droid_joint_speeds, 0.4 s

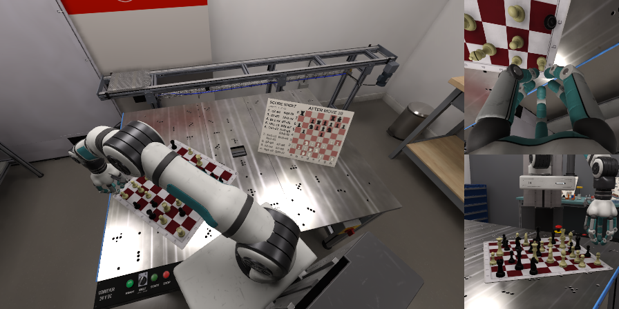R joints -26 62 65 0 53 -40, 669 303 98, 0 0 -100, 39 92 0, 24, tips 0 -20 147, 20 -6 146, 11 16 146, -12 16 147, -19 -6 147. Torso joints 762. Base. Camera 5 145 902, 50 -36 -78, -58 -81 0

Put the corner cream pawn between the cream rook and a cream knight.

[0.00, 0.09, -0.05, 0.00, -0.04, 0.00, 0.85, 0.000, 0.000, 0.000, 0.000, 0.000, 0.000, 0.000, 0.000, 0.000, 0.000, 0.000, 0.000, 0.000, 0.000, 0.000, 0.000, 0.000, 0.000, 0.000]
